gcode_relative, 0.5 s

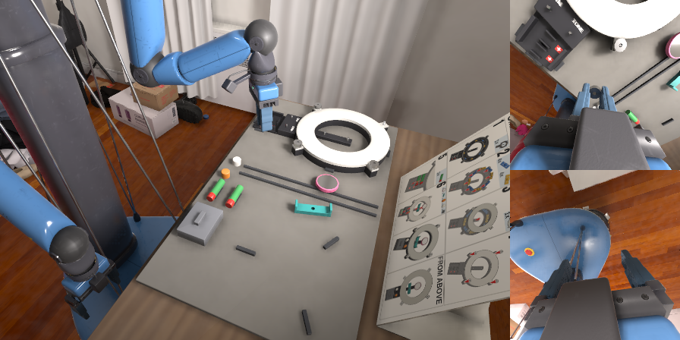R 136 -214 554, 0 0 -100, 0 -100 0, 94. L 344 268 861, 9 1 -100, 69 -72 6, 21. Base. Camera 658 -408 1393, -32 65 -69, 88 47 3

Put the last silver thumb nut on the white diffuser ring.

T2 G91 G1 X79.7 Y74.7 Z-1.6 A-1.0 B0.2 C19.9 S0.0
